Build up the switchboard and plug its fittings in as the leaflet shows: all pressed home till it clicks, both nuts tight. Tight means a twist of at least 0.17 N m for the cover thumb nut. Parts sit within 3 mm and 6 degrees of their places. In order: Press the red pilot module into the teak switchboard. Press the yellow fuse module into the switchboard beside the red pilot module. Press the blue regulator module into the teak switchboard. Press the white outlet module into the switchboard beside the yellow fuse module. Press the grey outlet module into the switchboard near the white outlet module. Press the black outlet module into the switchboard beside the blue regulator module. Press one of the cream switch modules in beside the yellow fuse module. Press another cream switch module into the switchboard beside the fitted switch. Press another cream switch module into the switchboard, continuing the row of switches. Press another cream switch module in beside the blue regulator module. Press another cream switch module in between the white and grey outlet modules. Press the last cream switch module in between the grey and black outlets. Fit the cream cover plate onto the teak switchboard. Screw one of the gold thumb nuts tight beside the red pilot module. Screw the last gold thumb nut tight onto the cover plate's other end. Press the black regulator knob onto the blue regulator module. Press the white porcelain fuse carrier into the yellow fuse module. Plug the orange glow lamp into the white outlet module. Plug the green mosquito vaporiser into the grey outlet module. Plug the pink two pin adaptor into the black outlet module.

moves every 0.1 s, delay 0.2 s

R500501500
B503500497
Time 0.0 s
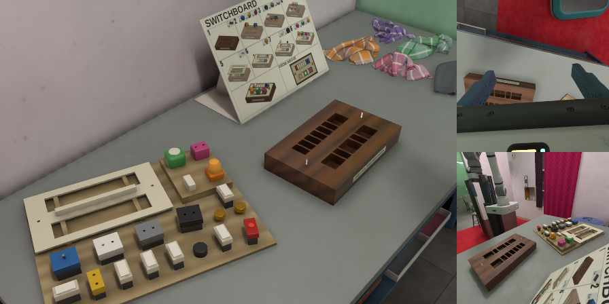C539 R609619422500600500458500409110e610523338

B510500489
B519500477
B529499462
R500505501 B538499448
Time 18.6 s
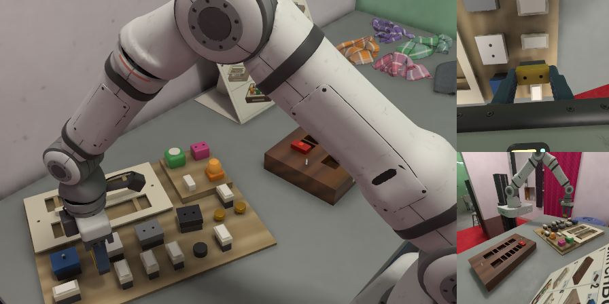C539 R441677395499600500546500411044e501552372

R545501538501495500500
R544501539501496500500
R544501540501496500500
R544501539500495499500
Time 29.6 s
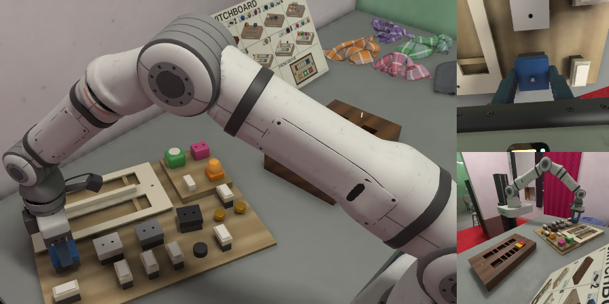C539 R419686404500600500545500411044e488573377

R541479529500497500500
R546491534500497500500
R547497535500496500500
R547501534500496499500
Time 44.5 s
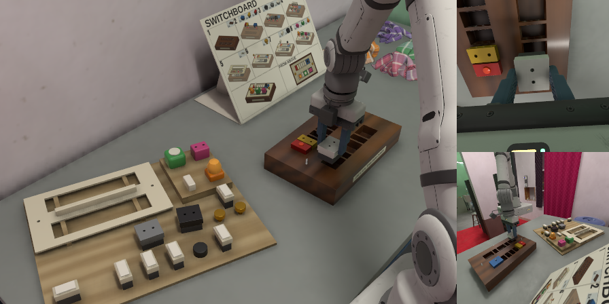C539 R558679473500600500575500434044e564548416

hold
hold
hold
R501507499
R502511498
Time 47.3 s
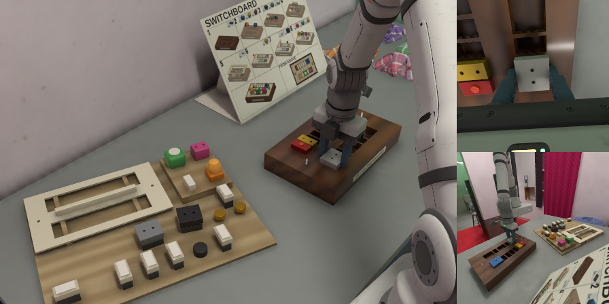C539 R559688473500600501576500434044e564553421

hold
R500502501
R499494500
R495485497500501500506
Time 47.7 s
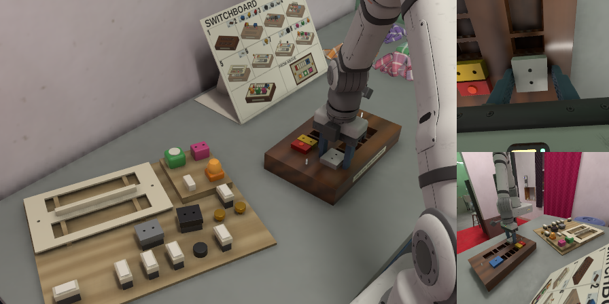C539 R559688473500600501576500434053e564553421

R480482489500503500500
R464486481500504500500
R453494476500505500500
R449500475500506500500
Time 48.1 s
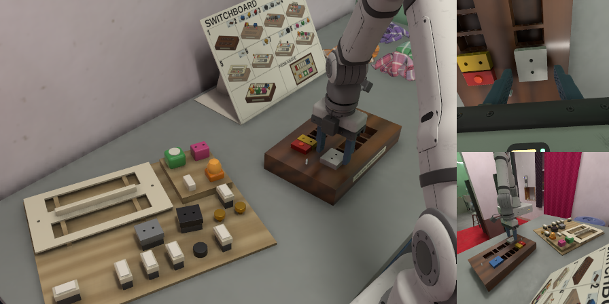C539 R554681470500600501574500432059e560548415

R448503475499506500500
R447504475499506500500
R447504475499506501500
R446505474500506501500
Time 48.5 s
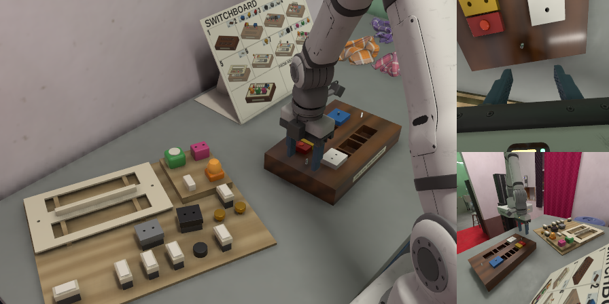C539 R537680461501600501569500428059e551545410

R447506475500506501500
R447507475500506500500
R448508475499506500500
R448508473499506501500
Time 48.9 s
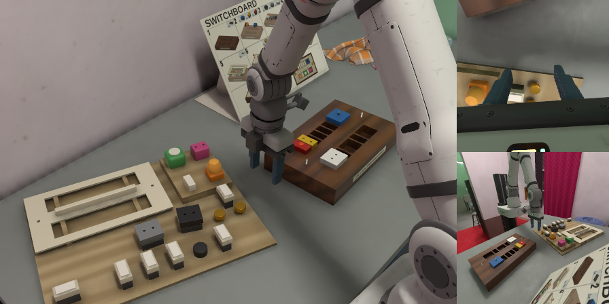C539 R512680450501600501562500421059e536546404

R448507472500506501500
R447506472500506501500
R447506473500506501500
R447506474500506501500
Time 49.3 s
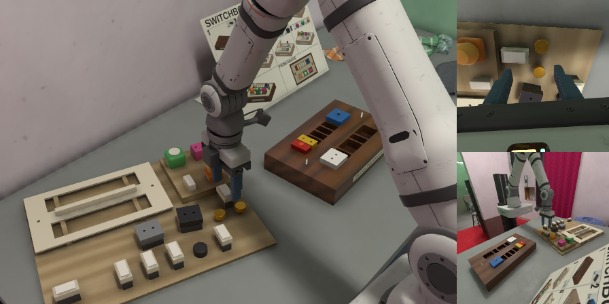C539 R491682439501600500555500416059e524548398

R449506474500505500500
R451507474499505500500
R458509478499505501500
R466511483500504501500
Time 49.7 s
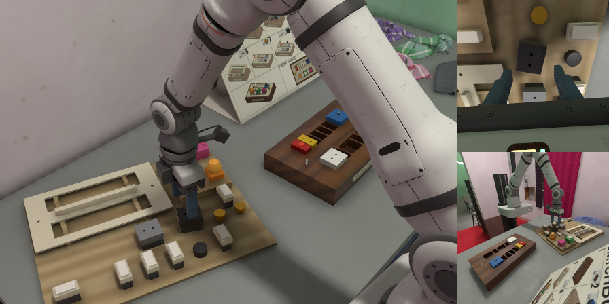C539 R473682429501600500549500413059e515551393

R477513488
R486514493
R494510497
hold
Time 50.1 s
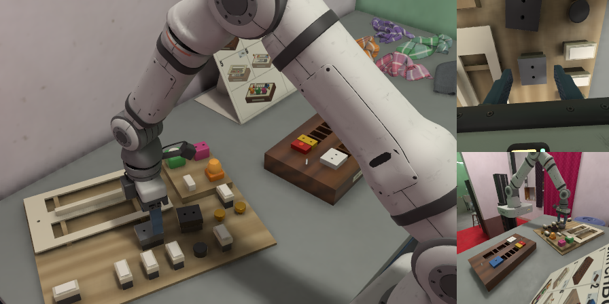C539 R458686421500600500544500410059e506557389

hold
hold
hold
R500511501
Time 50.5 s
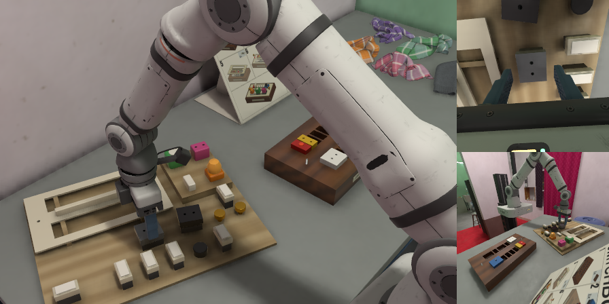C539 R457687421500600500544500410059e505557389

R500517501
R500519501
R500515501
R500510500
R500506500
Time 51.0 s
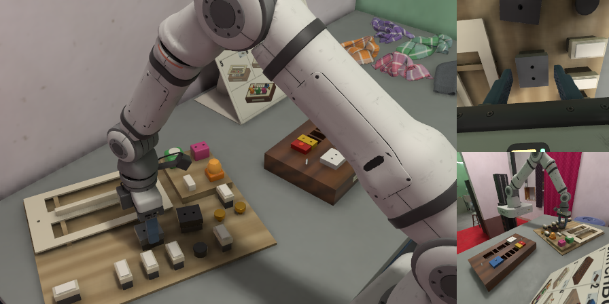C539 R457691421500600500544500410059e504559390

hold
R500503500500500500473
hold
R500504500
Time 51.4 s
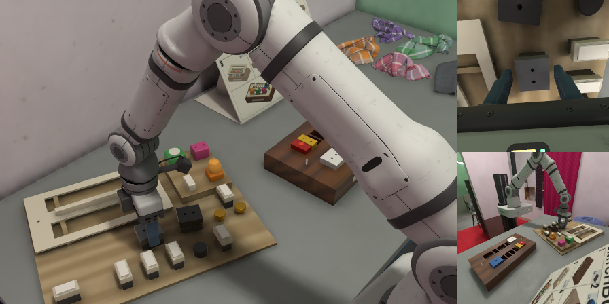C539 R457692421500600500544500410059e503561390

hold
hold
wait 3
R502494501
R505483503500499500500
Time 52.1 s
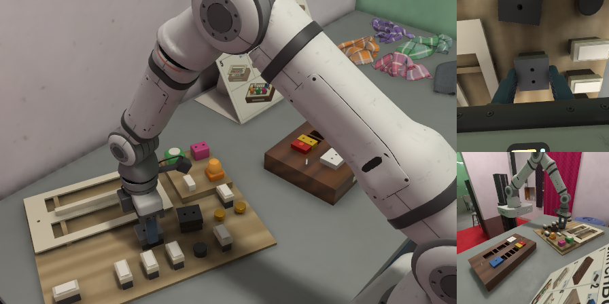C539 R457692421500600500544500410044e503561390

R516473509500497500500
R529473515500496500500
R540480523500496500500
R547490527499496500500
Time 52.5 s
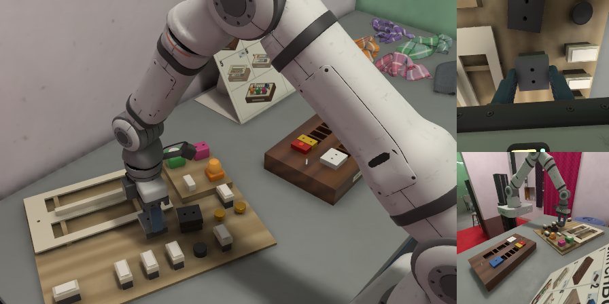C539 R461684424500600500546500411044e507556389

R550498529499495499500
R552502529500495499500
R552502529501495500500
R551501529501495500500
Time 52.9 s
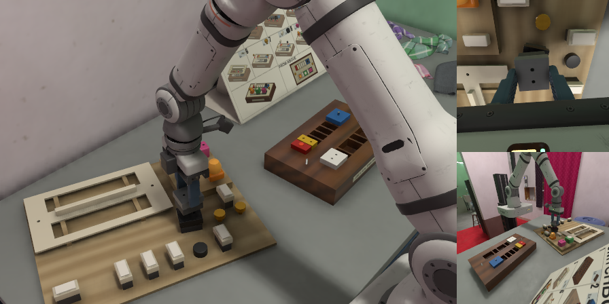C539 R479679435500600499552499415044e519548394

R550501529500495500500
R549502529500495499500
R550503528500495499500
R549502529501495499500
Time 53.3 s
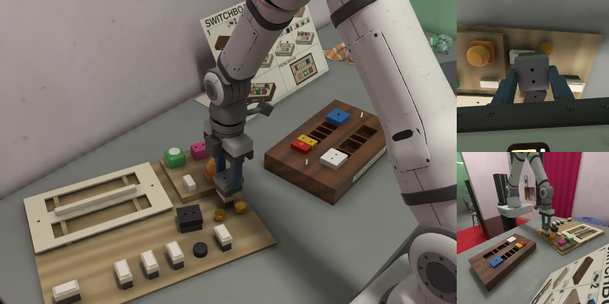C539 R500678446499600499558500418044e531546400

R549502529501495500500
R549503530500495500500
R550504528500496500500
R550504528500496499500
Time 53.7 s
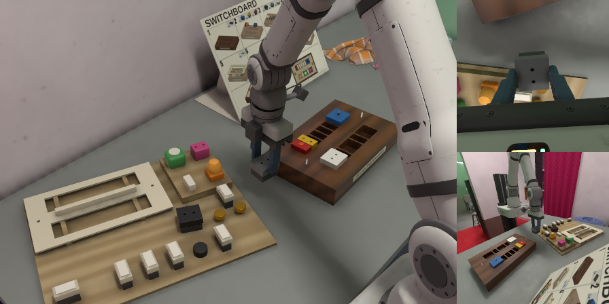C539 R522677460499600500564500423044e545546408

R550503527500495499500
R550503527500495499500
R550503528501495500500
R550504528501495500500
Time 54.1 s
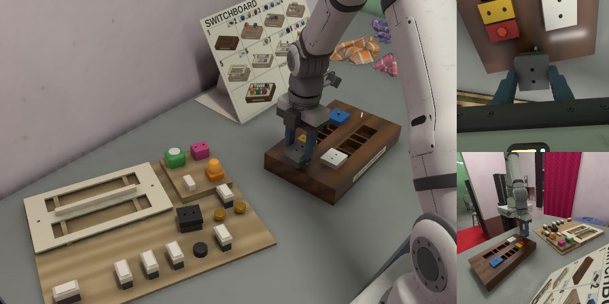C539 R543677471500600499569500428044e555548414

R548505528500495500500
R546506526500496499500
R539508522500497499500
R531510517501498500500
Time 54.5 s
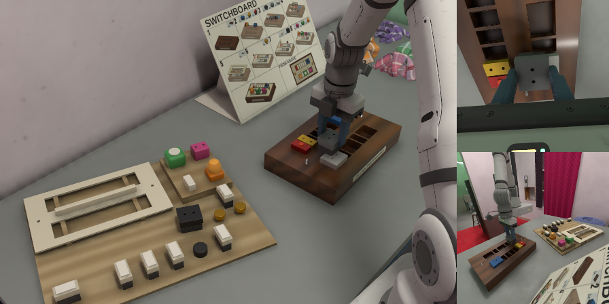C539 R562678482500600499574500432044e566552419

R521512511
R512512507500499500500
R505509503
hold
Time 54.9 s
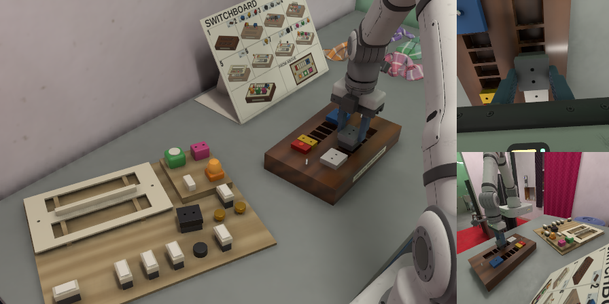C539 R571680487499600500575500434044e571555422

hold
R500504500
hold
R500504500501500500500
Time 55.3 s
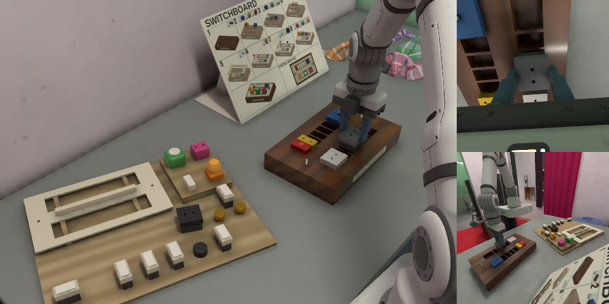C539 R572681488500600499575500434044e572556424

R499505500
R500507500501500499500
R500510500
R500510500
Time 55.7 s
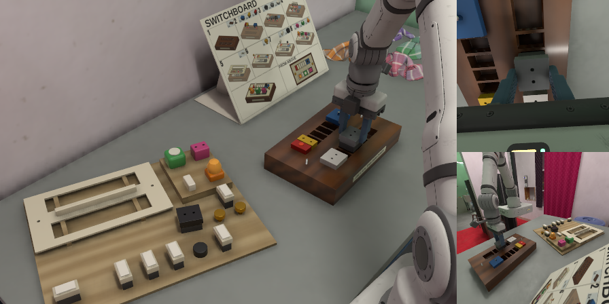C539 R572682488500600500575500434044e571557424

hold
hold
hold
R501509500
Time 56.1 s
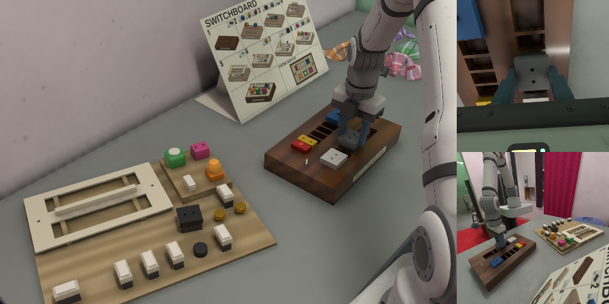C539 R572683488501600500575500434044e571558424

R501515500
R500518500
R500517500
R500514500
R500514500
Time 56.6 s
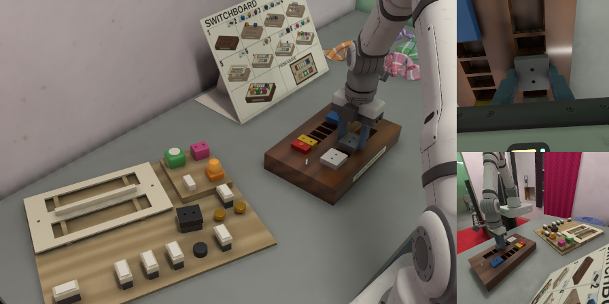C539 R572687488501600500575500434045e571560426

hold
hold
R501511500
R501509500
R501508500
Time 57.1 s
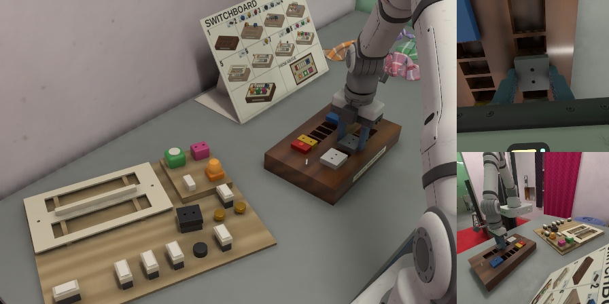C539 R572687488500600501575500434044e571560427

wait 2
R501507500500500500514
R501506500500500500509
hold
R501505500
hold
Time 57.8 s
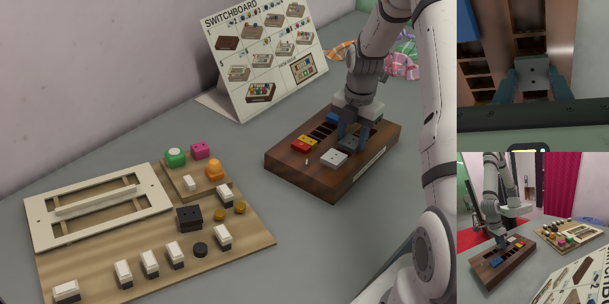C539 R572687488500600500575500434045e571560426

R500500499
R499494499500501500500
R495487497500502500506
R481485488500504500500
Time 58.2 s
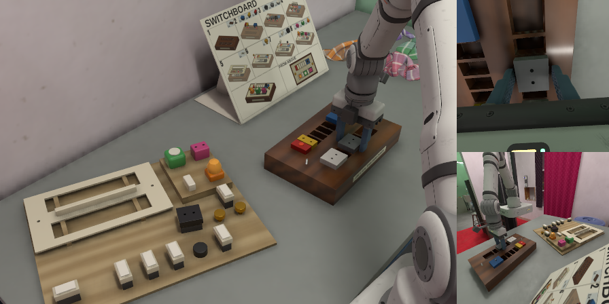C539 R572687488500600501575500434053e571559426

R467488479500506500500
R456495474500508500500
R453500472500509500500
R452503471499509500500
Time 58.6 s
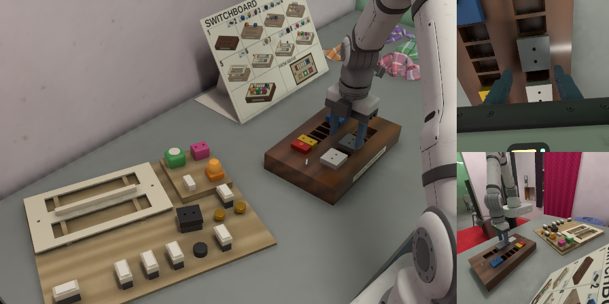C539 R563680482501600501571500429059e565552420

R451504470499508501500
R450505471500508501500
R449505471500509501500
R449505472500509500500
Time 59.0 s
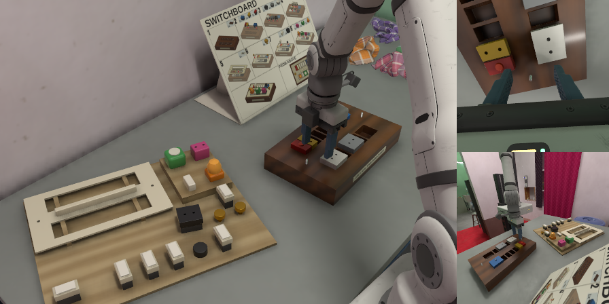C539 R544680470500600500562500421059e554548414

R450506472499509500500
R451507473500509500500
R452507473500509501500
R452507472500509501500
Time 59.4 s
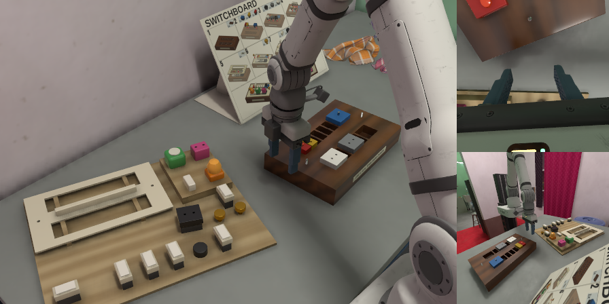C539 R523681459501600500551500414059e542547409

R453507471499509501500
R452506471499508501500
R451505472500508501500
R451506474500509500500
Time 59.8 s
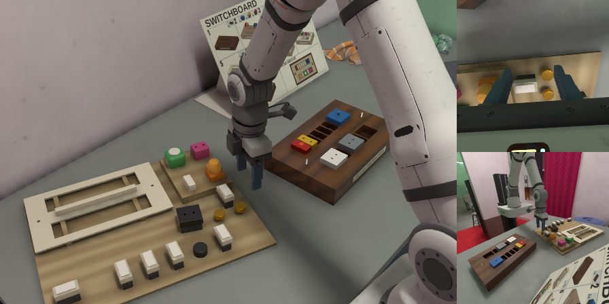C539 R506682449500600500541500409059e534547404

R454508475500508500500
R461510478499507500500
R469511481500505501500
R479514487500503501500
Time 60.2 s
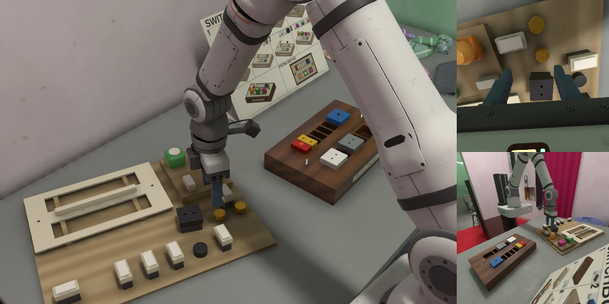C539 R485683437501600501529500404059e520550397

R487514493
R494510497
hold
hold
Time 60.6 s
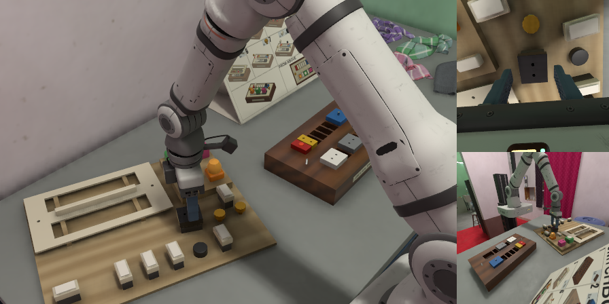C539 R477686432500600501525500403059e516553396

hold
hold
R501511501
R501517501499501500500
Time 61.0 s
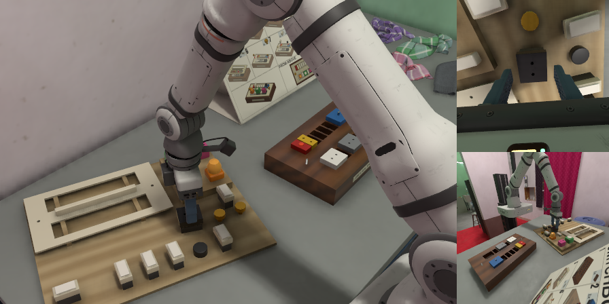C539 R477687432500600500526500403059e516553396

R501519501
R500516501500500500500
R500510500
hold
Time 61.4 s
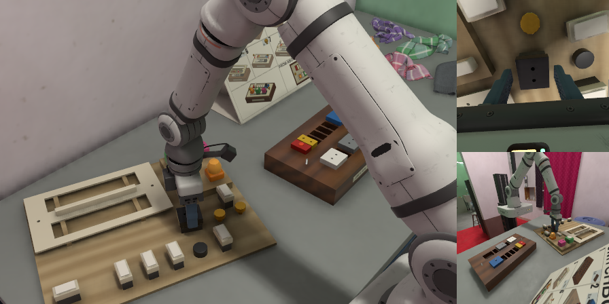C539 R477692432500600499525499403059e514556398

hold
R500504500500500500473
hold
hold
hold
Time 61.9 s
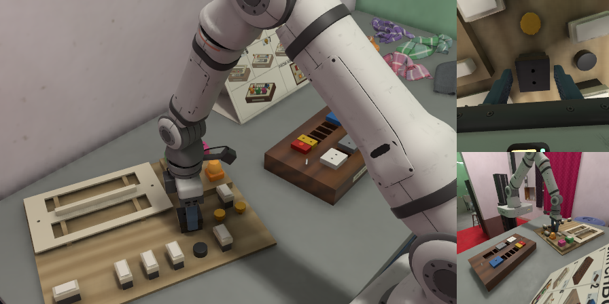C539 R477693433500600500525500403053e514557399

hold
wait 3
R502493500500499500500
R505482502500498500500
R514473508500496500500
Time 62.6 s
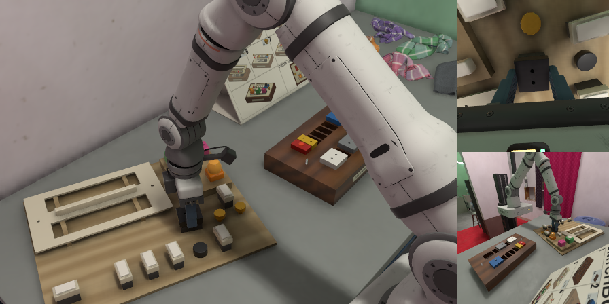C539 R477693433500600500525500403044e514557399

R524472515500494500500
R534477523500493500500
R542485527500493500500
R547495530500493500500
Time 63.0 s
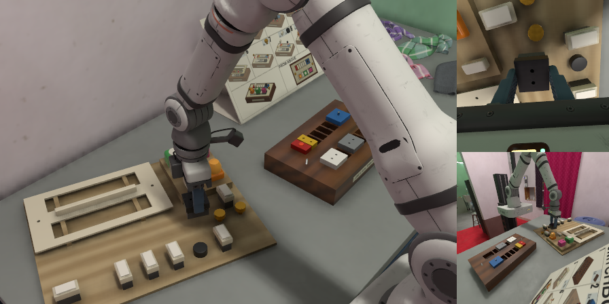C539 R484681437500600500532500405044e524548397

R548500531500493500500
R549502531500493499500
R548502530500493499500
R549503530501493499500
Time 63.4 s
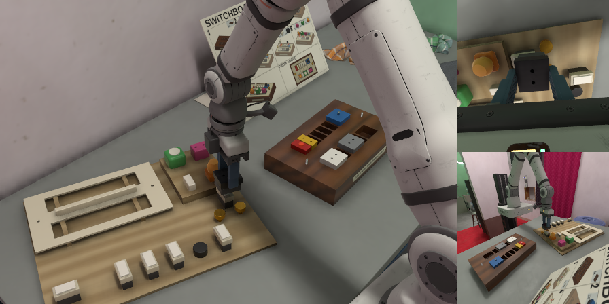C539 R502677449499600499541500409044e535546403

R549504531501493500500
R549504532500492500500
R548503532500492500500
R548503531500493499500
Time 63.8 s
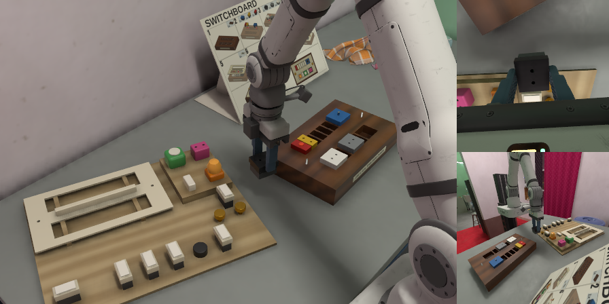C539 R519677460499600500549500413044e543546408

R547503530501493499500
R547502529500493499500
R547501529500493500500
R546502530500493500500
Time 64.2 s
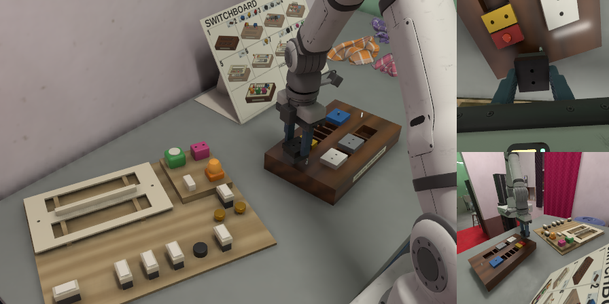C539 R541677474500600500559500419044e556549416

R546504531501493500500
R546504531501493499500
R547504530500493499500
R546505529500493500500
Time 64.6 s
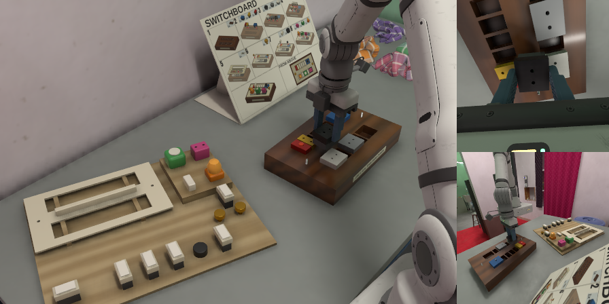C539 R560676486499600500567500425044e566554421

R543507528500493500500
R537509524501495500500
R529510519501496500500
R519512512
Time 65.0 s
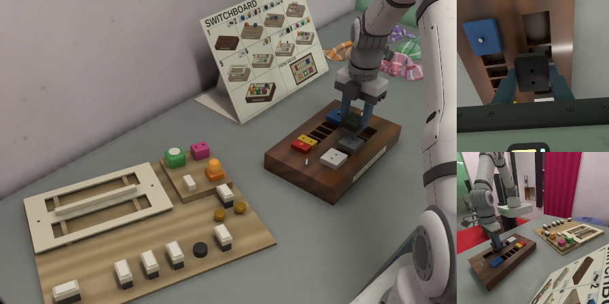C539 R578677498500600499574500432044e575561427

R510512506
R504509502
R501506501
hold
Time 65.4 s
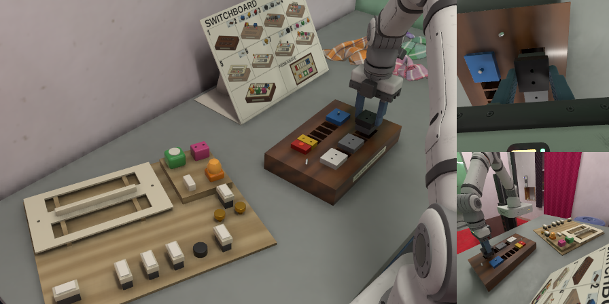C539 R585680503499600500575500434044e578565430

hold
hold
R500506499
R501508500
R501511500
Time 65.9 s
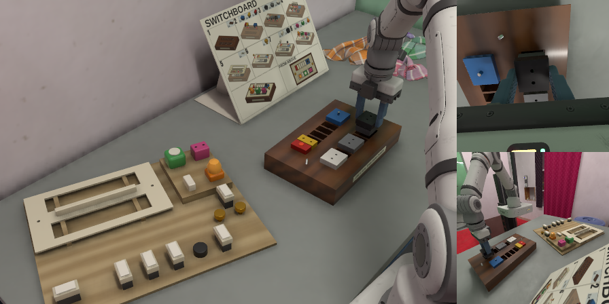C539 R585680503500600500575500434044e578565430

R500511500
R500509500
hold
R500504500
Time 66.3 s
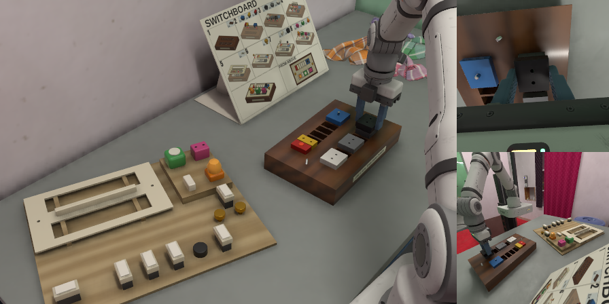C539 R585683503500600500575500434044e579567431

hold
hold
R500509500
R500515500
R500519500
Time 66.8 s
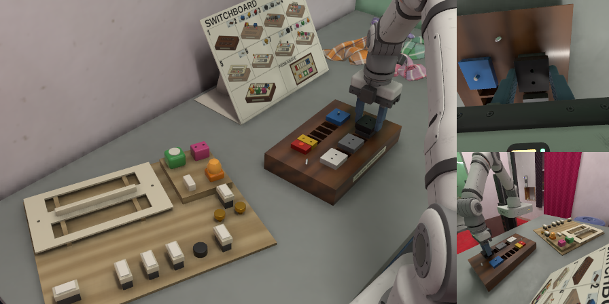C539 R585684503500600500575500434044e579567431

R500518500
R499514500
R500514500
hold
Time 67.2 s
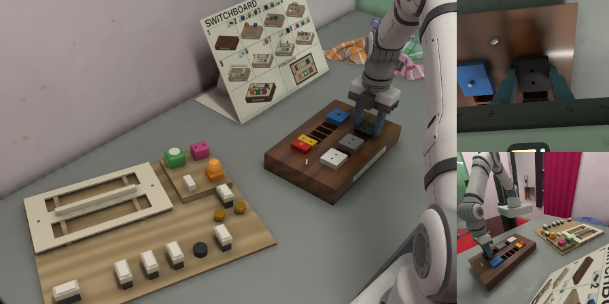C539 R585688503500600500575500434045e579570433

hold
R500511500
R501508500
R501507500
hold
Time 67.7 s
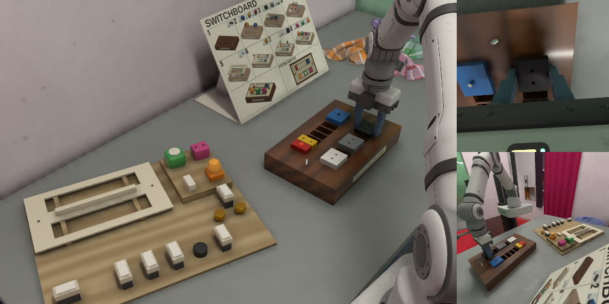C539 R585688503500600500575500434044e579570433

hold
R501506500500500500514
R501506500500500500509
hold
R501505499
hold
